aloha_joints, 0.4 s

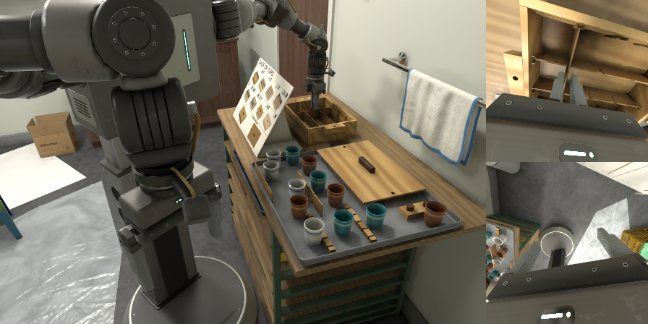R joints 113 34 -107 97 -84 18 151, 544 -275 358, 0 0 -100, 0 -100 0, 110. L joints 96 112 -138 67 -49 13 -70, 37 796 76, 0 0 -100, 85 -52 0, 13. Torso joints 810. Base. Camera 863 -449 718, -62 58 -53, 71 70 -7
[1.673, 1.949, -2.406, 1.164, -0.861, 0.232, -1.229, 0.12, 1.970, 0.593, -1.871, 1.690, -1.463, 0.318, 2.635, 1.00, 0.810, 0.000, 0.000, 0.000]

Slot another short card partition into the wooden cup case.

[1.561, 2.016, -2.079, 1.365, -1.059, 0.109, -1.091, 0.12, 1.966, 0.592, -1.873, 1.687, -1.460, 0.315, 2.633, 1.00, 0.811, 0.000, 0.000, 0.000]
